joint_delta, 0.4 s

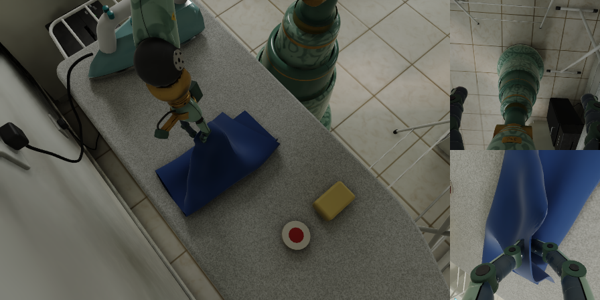R joints 46 128 -81 99 -40 43 -71, 180 -534 980, 40 6 -92, -85 -36 -39, 0, tips 0 -1 98, 0 7 98. L joints 108 13 -72 91 -75 110 -8, 357 -25 1144, 0 0 -100, 0 -100 0, 83, tips 0 50 96, 0 -49 97. Torso joints 386. Camera 383 -651 1533, -27 23 -94, 63 77 1

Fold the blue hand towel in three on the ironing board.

R500500500500500500501500t500520487i500472481
